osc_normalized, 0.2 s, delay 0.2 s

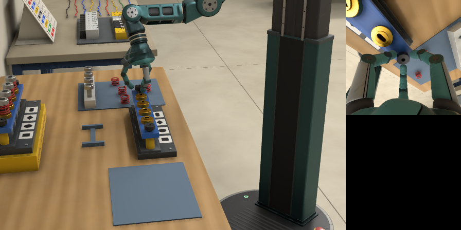R 508 -236 948, -3 -12 -99, -26 -96 12, 36, tips 0 -26 152, 23 13 152, -23 13 152. Base. Camera 1711 1140 1627, -65 -65 -40, -71 71 -1

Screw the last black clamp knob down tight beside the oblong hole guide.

[0.000, 0.000, 0.000, 0.011, 0.004, 0.640, 0.48, 0.000, 0.000, 0.000, 0.000, 0.000, 0.000, -0.007, 0.006, 0.000, 0.000, 0.000, 0.000]
